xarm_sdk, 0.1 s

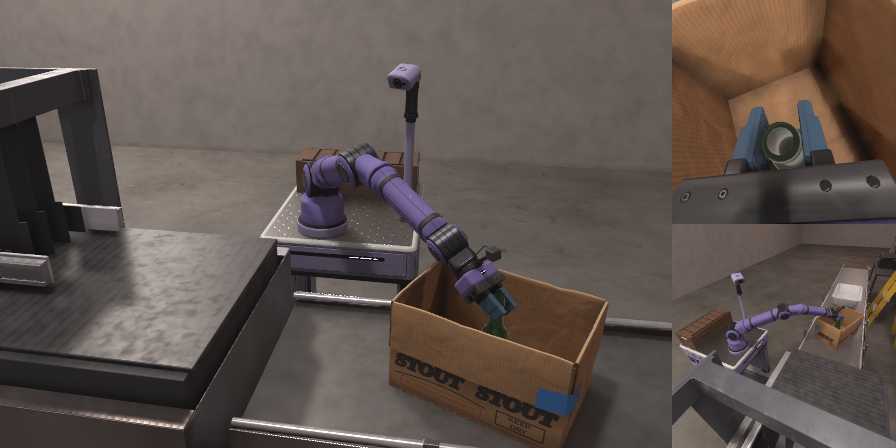R 1038 501 -14, 53 66 -53, 78 -62 0, 28. Camera 2121 341 654, -90 -17 -41, -18 98 -1
arm.set_servo_cartesian([1038.3, 501.3, -13.9, -179.5, -57.7, 50.9])
arm.set_gripper_position(253)

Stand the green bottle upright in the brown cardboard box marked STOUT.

arm.set_servo_cartesian([1037.4, 501.0, -19.4, -179.4, -57.7, 50.8])
arm.set_gripper_position(6)
